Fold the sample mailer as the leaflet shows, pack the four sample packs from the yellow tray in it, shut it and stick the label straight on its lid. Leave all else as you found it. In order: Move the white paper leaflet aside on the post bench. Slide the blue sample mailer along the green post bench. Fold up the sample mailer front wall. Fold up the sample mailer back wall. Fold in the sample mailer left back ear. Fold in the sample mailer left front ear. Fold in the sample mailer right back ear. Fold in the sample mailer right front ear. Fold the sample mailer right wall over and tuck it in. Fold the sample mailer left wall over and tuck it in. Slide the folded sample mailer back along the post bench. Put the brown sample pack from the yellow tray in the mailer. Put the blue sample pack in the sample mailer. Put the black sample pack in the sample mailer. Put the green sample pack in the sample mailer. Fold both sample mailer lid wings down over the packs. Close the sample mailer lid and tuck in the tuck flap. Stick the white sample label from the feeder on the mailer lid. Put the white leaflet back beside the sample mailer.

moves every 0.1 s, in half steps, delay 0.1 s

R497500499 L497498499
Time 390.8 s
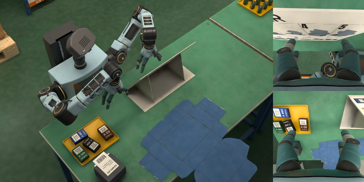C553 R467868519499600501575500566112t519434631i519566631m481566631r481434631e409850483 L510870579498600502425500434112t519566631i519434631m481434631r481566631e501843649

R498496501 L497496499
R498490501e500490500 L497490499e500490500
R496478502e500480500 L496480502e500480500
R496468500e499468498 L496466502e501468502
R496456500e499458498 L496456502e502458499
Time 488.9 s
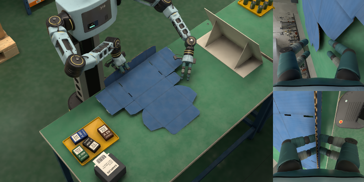C553 R471901594521597487436524573000t519494608i519507608m481507609r481494609e416829539 L567915591486543411508590543050t518533631i519467631m481468631r481533631e532857693

R499480498
hold
R497496500499500498500
hold
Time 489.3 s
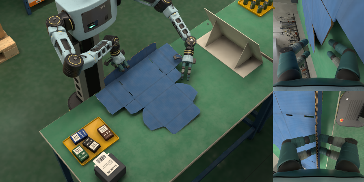C553 R471898593523596487436525573000t519494608i519507608m481507609r481494609e415828539 L567915591486543411508590543050t518533631i519467631m481468631r481533631e532857693

Rt500507495r500510491
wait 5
R496498501
hold
R496498501500500497500
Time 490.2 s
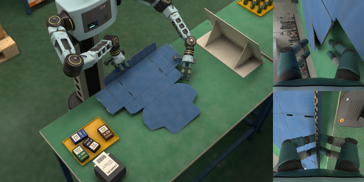C553 R471898593523596487436526573000t519494608i519507608m481507609r481494609e415828539 L567915591486543411508590543050t518533631i519467631m481468631r481533631e532857693

hold
hold
hold
Ri500490493r500510490 L503498485500504500500
L508496469500510500500
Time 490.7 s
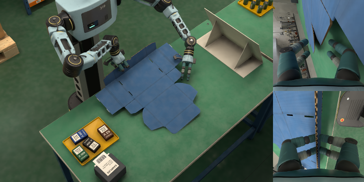C553 R471898593524596487437526573000t519494608i519507608m481507609r481494609e415828539 L567915591486543411508590543050t518533631i519467631m481468631r481533631e532857693

L509496455500514500500
R499500498 L507496452500514500500
L501498452
L495498451
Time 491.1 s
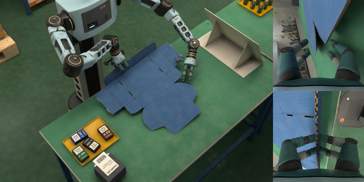C553 R471898593524596487437526573000t519494608i519507608m481507608r481494609e415828539 L568915584479543412511590542050t518533631i519467631m481468631r481533631e533858681

L491496452
L488496452
L485496452
L484496453
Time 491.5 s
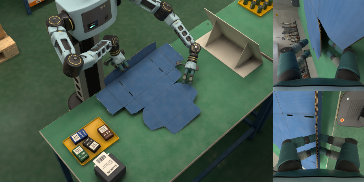C553 R471898593524596487437526573000t519494608i519507608m481507608r481493609e415828539 L567915576478543412511590542050t518533631i519467631m481468631r481533631e532859674

L482496455
L482496457
L487496469
hold
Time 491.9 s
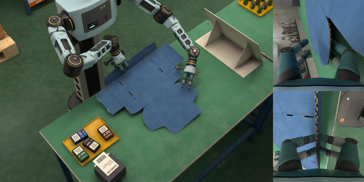C553 R471898593524596487437526573000t519494608i519507608m481507608r481493609e415828539 L565914568478543412511590542050t518533631i519467631m481468631r481533631e532859668

hold
Ri500491494r500510490
L496498501
hold
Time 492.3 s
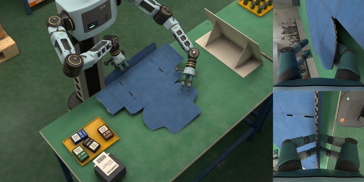C553 R471898593524596487437526573000t519494608i519507608m481507608r481493608e415828539 L565914567478543412511590542050t518533631i519467631m481468631r481533631e531859668

R496506501501500502500
R497518503500500503500
R495532504500500506500
R498538504498500507500
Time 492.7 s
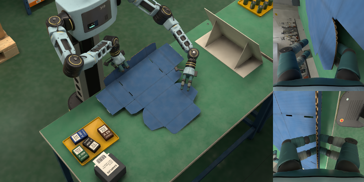C553 R471901594522597487436525573000t519494608i519507608m481507608r481494608e416829539 L564915567479543412511590542050t518533631i519467631m481468631r481533631e531859668

R498542504499500508500
R497542503499500508500
R497542503499500508500
R497540503498500507500
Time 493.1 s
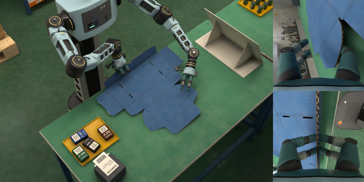C553 R471908594517598486435522573000t519494609i519507608m481507608r481493608e419833541 L565915567479543412511590542050t518533631i519467631m481468631r481533631e531859668

R497540503498500507500
R497542503498500507500
R496534501500500506500i500490493m500490492
R497520500 Lt501500499
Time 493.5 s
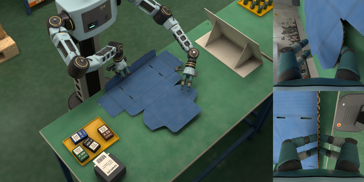C553 R471915594513598485434520572000t519494609i519507608m481507608r481494607e421837543 L565915567479543412511590542050t518533631i519467631m481468631r481533631e531859668

R497508500
hold
R497500500500502500500
hold
hold
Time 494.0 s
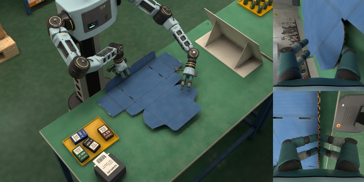C553 R471917594512598485434519572000t519494609i519507608m481507608r481494607e421837544 L564915567479543412511590542050t519533630i519467631m481468631r481533631e531859668

Rm500490493r500509493 Lt499500501
Rt500501504i500496503m500495502r500504503
Rt500483519i500516519m500515519r500484520
R497500500500500500500t500458524i500543524m500542524r500457525
Rt500446517i500552518m500556518r500443518 Lt500499500
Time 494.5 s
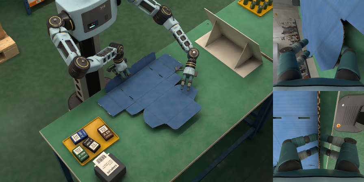C553 R471916594512598485434519573009t519486621i519512619m481512618r481489618e421837544 L564915567478543412511590542051t518534631i519467631m481468631r481533631e531859668

Rt500458505i500547506
hold
Rt500490498i500513498m500512498r500488498
Ri500505499
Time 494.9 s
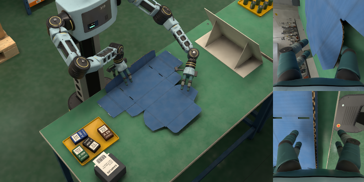C553 R471917594512598485434519573109t519438632i519563631m481562632r481438632e421837544 L565915567478543412511590542050t518533631i519467631m481468631r481533631e531859668

Ri500502500
Lt500499499
hold
R496494501
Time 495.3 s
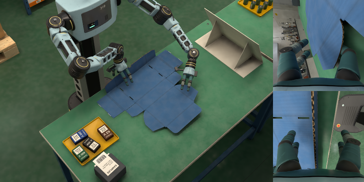C553 R471917594512598485434519573112t519434631i519566631m481566631r481434631e421837544 L565915567479543412511590542050t518533631i519467631m481468631r481533631e531859668

R493476504 Lt501500500
R491452508
R489438509
R489432512
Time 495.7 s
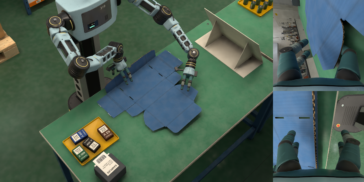C553 R470912595512598485434519573112t519434631i519566631m481566631r481434631e421834543 L565915567478543412511590542050t519533631i519467631m481468631r481533631e531859668

R489432512
R488434510e503462495
R491452508 Lt499499500e503500497
hold
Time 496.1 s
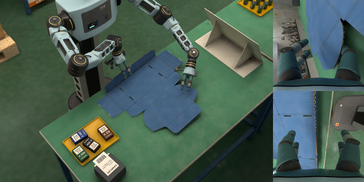C553 R468901597513598485434519573112t519434631i519566631m481566631r481434631e421828542 L564915567479543412511590542050t519533631i519467631m481468631r481533631e532860669

hold
hold
Lt500500501
hold
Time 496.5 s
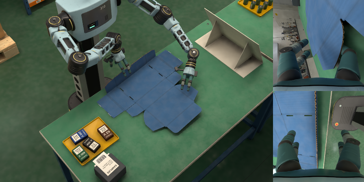C553 R468899597512598485434519573112t519434631i519566631m481566631r481434631e421827542 L565914567478543412511590542050t518533631i519467631m481468631r481533631e532859668

R506498492505500496500t500505500i500495500m500495500r500506500
R523498478510498487500
R538496465516498479500t500505500
R549496458518496472500t500505500i500496500m500496500r500505500
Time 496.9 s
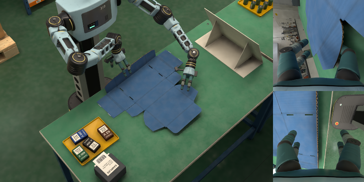C553 R471899595516598488434519573107t519438631i519562631m481562631r481439631e417827540 L565915567478543412511590542050t518533632i519467631m481468631r481533631e532859668

R550496457519498470500t500505500i500496500m500496500r500505500 Lt500499499
R549498456519498470500t500505500i500496500m500496500r500505500
R543506458521498469500t500504500i500496500m500496500r500505500
R535518464521496466500t500505500i500496500m500496500r500505500
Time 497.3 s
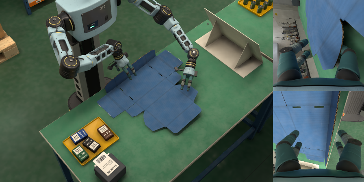C553 R480898588531595500437521574097t519444631i519557631m481557632r481444631e407829536 L564915567479543412511590542050t518533631i519467631m481468631r481533631e532859668

R526534472521496466500t500504500i500501500m500496500r500505500
R519546479521496463500t500504500i500501500m500496500r500505500
R511556485520496467500t500505500m500496500r500505500 Lt501500500
R505560490515498477500m500496500r500505500
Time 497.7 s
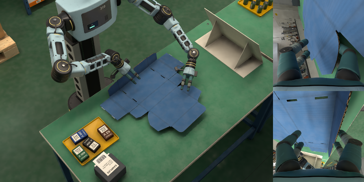C553 R485904584549586513439523576092t519449631i519558631m481554631r481450631e397836535 L564915567478543412511590542050t518533631i519467631m481468631r481533631e532859668

R505558496t500505500m500501500r500505500
R503556500503500495500t500505500r500505500
R503544503t500505500r500505500
R500526503t500505500r500505500 Lt499500500
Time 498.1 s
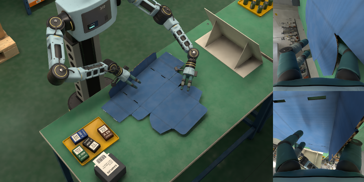C553 R486913583555582517440524576087t519455631i519558631m481554631r481455631e395842536 L564915567479543412511590542050t519533631i519467631m481468631r481533631e532859668

Rt500505500r500505500
Rt500505500r500505500
Rt500505500r500505500
Rt500505500r500505500
